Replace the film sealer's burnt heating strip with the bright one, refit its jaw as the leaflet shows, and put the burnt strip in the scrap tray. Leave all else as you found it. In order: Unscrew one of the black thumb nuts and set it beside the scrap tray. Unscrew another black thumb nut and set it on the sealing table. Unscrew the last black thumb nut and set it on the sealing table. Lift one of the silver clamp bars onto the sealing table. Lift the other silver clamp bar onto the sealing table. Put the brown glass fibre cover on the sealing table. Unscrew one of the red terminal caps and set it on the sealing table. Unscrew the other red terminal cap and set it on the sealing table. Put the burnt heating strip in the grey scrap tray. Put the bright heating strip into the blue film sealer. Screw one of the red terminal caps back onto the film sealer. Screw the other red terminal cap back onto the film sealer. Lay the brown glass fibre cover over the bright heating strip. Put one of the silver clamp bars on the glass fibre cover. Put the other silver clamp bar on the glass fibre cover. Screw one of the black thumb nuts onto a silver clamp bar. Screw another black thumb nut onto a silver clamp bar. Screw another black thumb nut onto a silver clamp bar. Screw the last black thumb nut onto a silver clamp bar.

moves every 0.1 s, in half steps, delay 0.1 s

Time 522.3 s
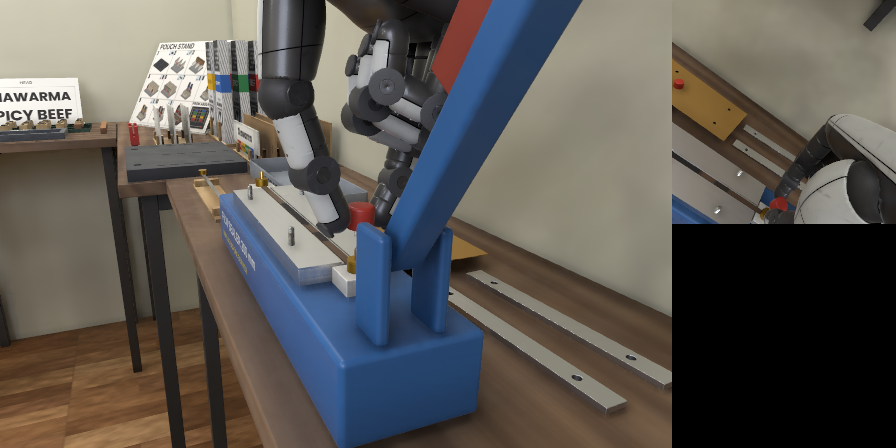C517 R503513329505600494592498539003t522550676i523584678m510564589r486561579l469559572e375458332

R514498545
R518502558
R520502569
R521502571
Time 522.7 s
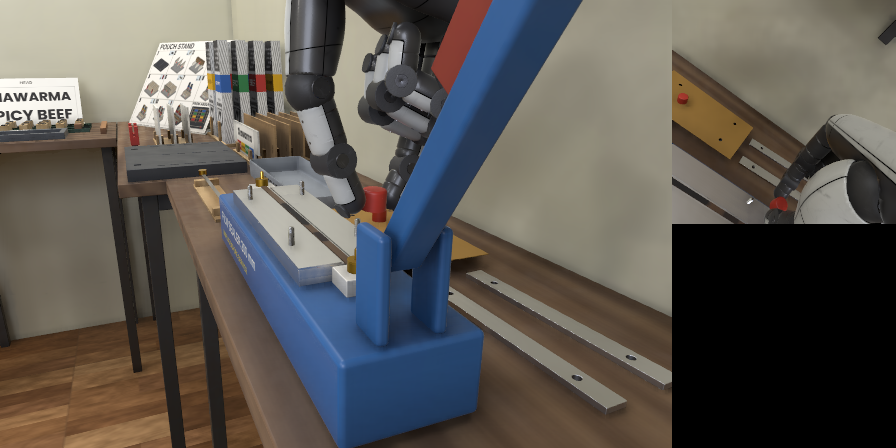C517 R506513340504600493592499539003t522550676i523584678m510564589r486561579l469559572e377458332

R523502573t501509497i501491497
R521504571t501511497i501489497
R520508569t502513496i502488496
R514522566t502515496i502486496
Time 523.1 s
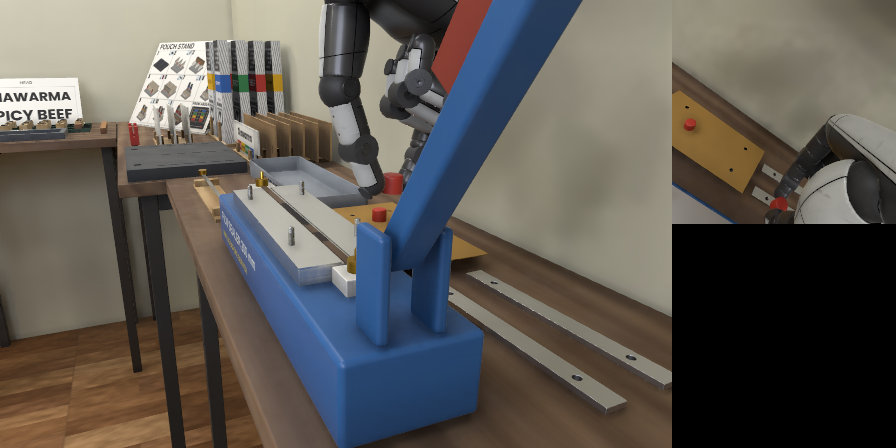C517 R511514356504600493592499539002t522550676i522583678m510564589r486561579l469559572e381458333

R511534563t502516495i502484494
R511540561t502517495i502484494
R511538561t502516495
R515540564
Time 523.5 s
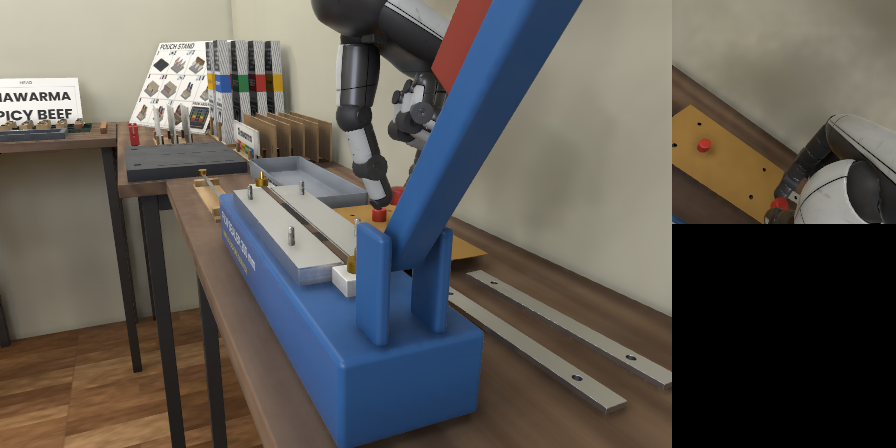C517 R514521370504600493592499539001t522551676i522583678m510564589r486561579l469559572e385459335

R517538562
R518534554
R515526539
R510520524
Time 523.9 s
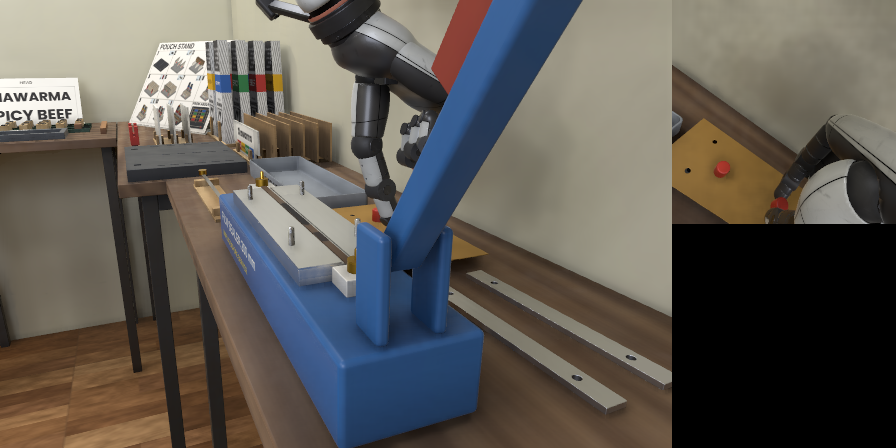C517 R518529383504600493592499539001t522551676i522583677m510564589r486561579l469559572e392460338

R506516511
R502508502
Rt501511497i501490497
R498498498500500498500t501507498i501494498
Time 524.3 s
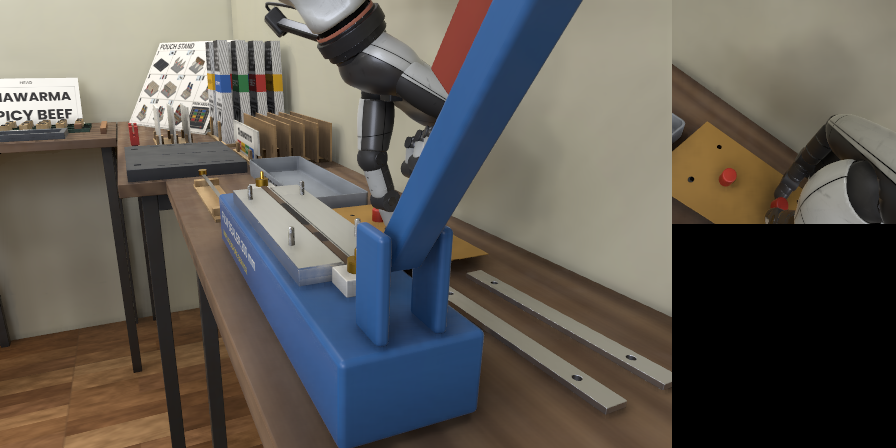C517 R519532385504600493592499539001t522551676i522583677m510564589r486561579l469559572e394461339

hold
hold
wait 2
R498500498
R500502498
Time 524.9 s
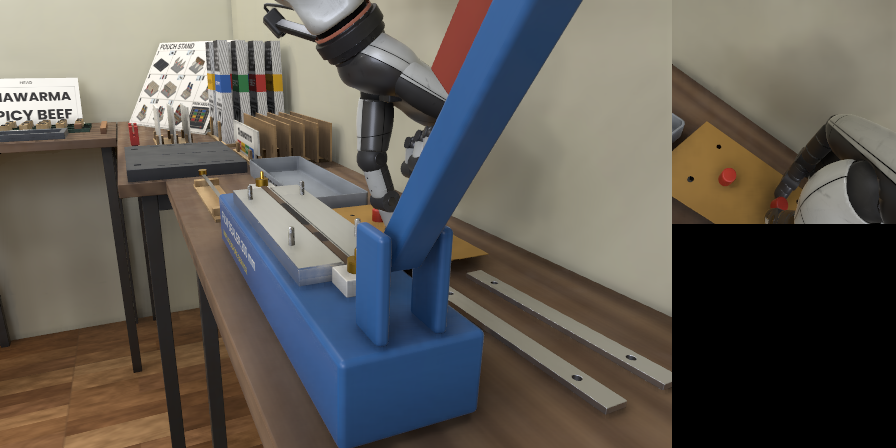C517 R519532385505600493592498539002t522551676i522584678m510564589r486561579l469559572e394461339

hold
R498500500
R496500499
R498502500
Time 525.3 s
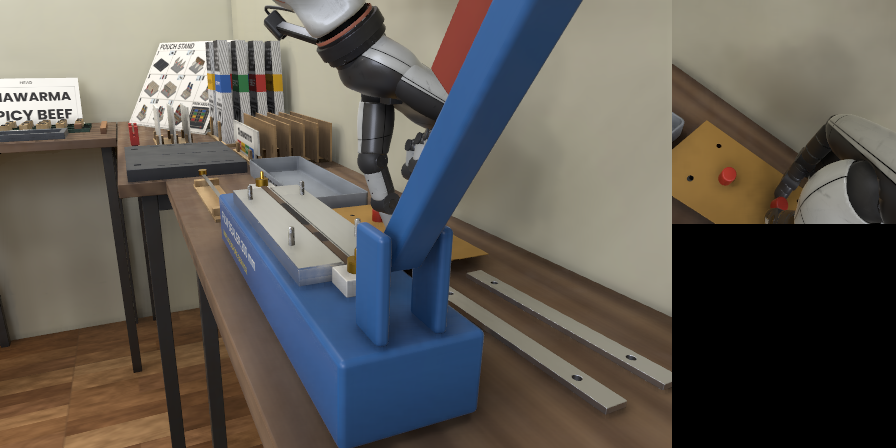C517 R519533385505600493592498539002t522551676i522584678m510564589r486561579l469559572e394461339

hold
R498500500
R498502500
hold
R498498500i501492498
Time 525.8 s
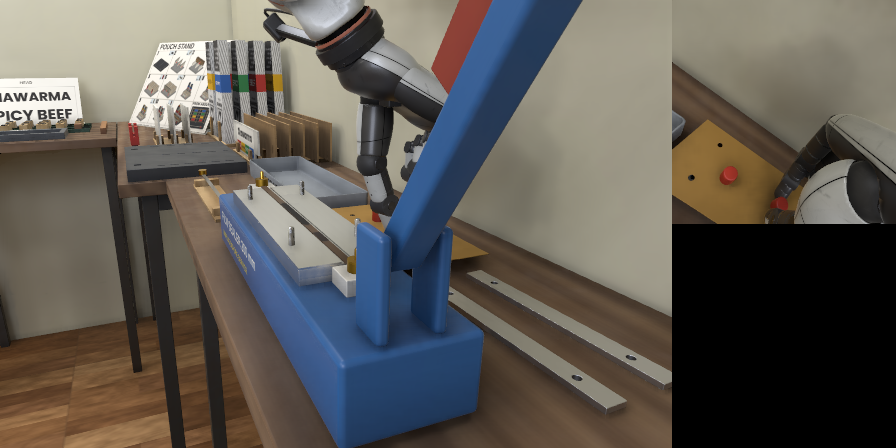C517 R519533385505600494592498539002t522550676i522583678m510564589r486561579l469559572e394461339

Rt501509498i501491498
hold
hold
hold
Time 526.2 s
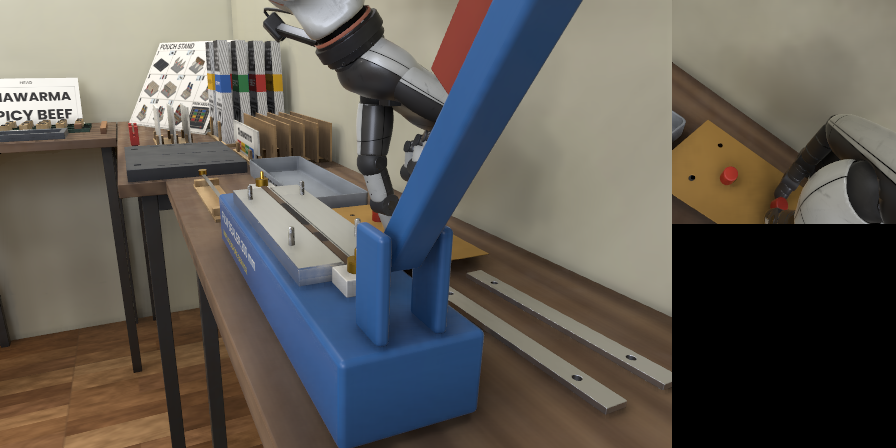C517 R519533385505600493592498539002t522550677i522583678m510564589r486561579l469559572e394461339

hold
Rt500506498i501494498
Rt500502499i500498499
Rt500499500i500501500
Rt500499500i500502500
Rt500498500
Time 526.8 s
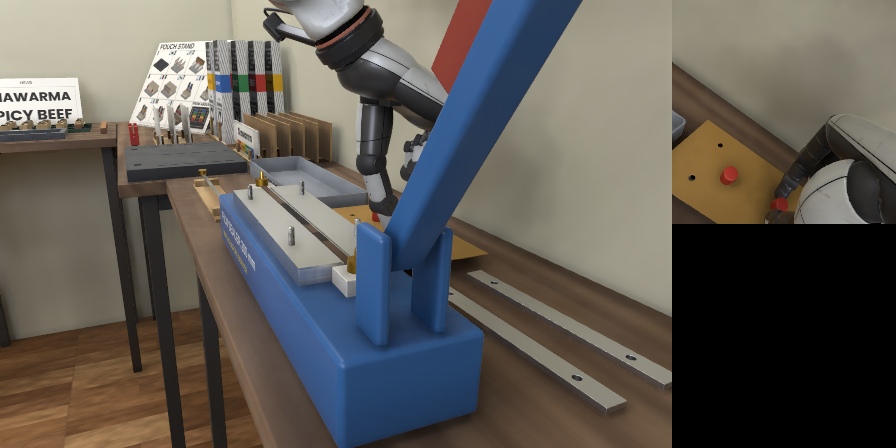C517 R519533385505600494592498539004t522549677i522584678m510564589r486561579l469559572e394461339

Rt500498500i499503500
Rt500493500i499506500m500500503r500499502l500499502
Rt500491500i499509500m500497506r500498506l500498505
Rt500491500i499509500m499498511r500498504l500498504
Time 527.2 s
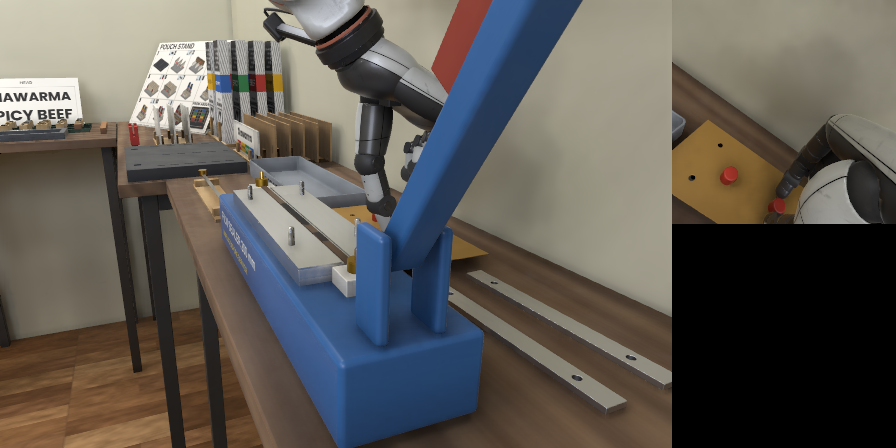C517 R519533385505600493592498539011t522544677i522589678m510564591r486560581l469558573e394461339

Ri499506500m499500507r500498508l501498507
Rt499500500m499501506r500500506l501500505
Rt500502500i500499500m500500507r500499508l501499507
Rt500506499i501496499m500499505r500499504l501499504
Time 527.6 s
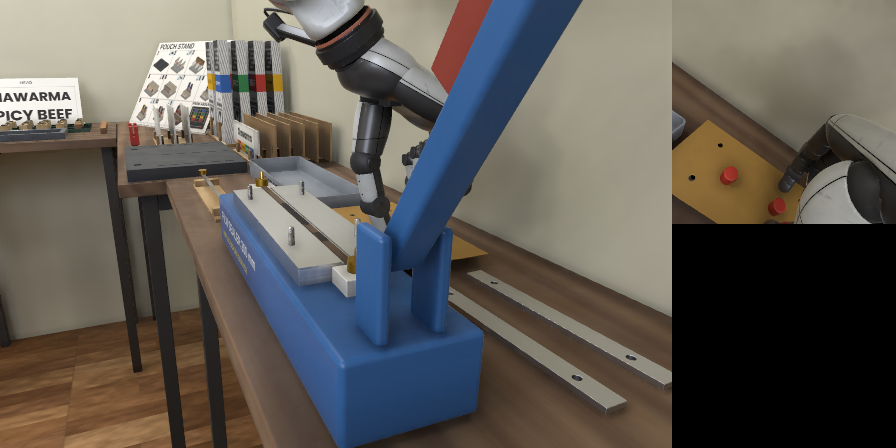C517 R519533385505600494592498539020t521538677i521597678m509562601r486558590l469557581e394461339

Rt501512498i502489498m500500499r500500499l501500499
Rt501517496i502484496m500500495r500500496l501501496
Rt501514496i501487497m500500495r500500496
R500494500t499492502i498508502m500500504r500499504l500499503
